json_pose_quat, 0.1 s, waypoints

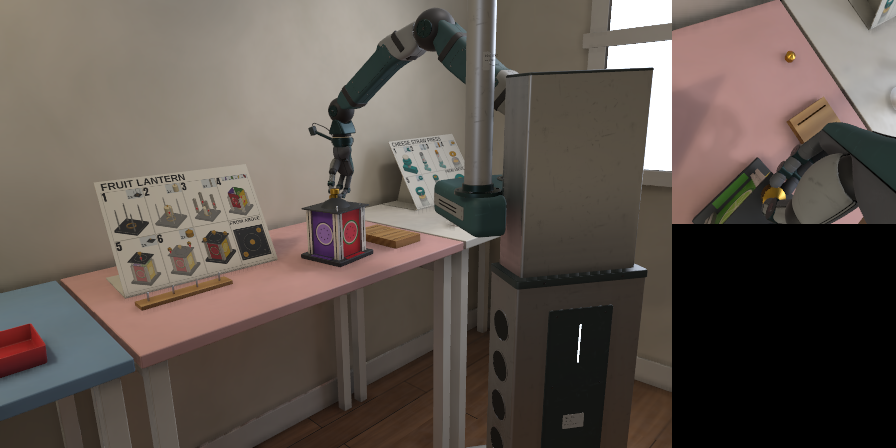R 466 393 175, -43 42 -80, 58 -55 -60, 13, tips 15 34 124, 21 60 125, 4 64 125. Base. Camera -990 573 437, 96 -12 -24, -13 -99 -4
{"arm": {"position": [0.466, 0.393, 0.175], "rotation": [0.292, -0.871, -0.375, 0.124], "gripper": 0.013, "thumb": [0.015, 0.034, 0.124], "index": [0.021, 0.060, 0.125], "middle": [0.004, 0.064, 0.125]}, "base": [0.000, 0.000, 0.000]}

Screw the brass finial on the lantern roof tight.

{"arm": {"position": [0.462, 0.391, 0.174], "rotation": [0.309, -0.931, -0.181, 0.063], "gripper": 0.000, "thumb": [0.016, 0.037, 0.122], "index": [0.021, 0.057, 0.124], "middle": [0.005, 0.062, 0.124]}}
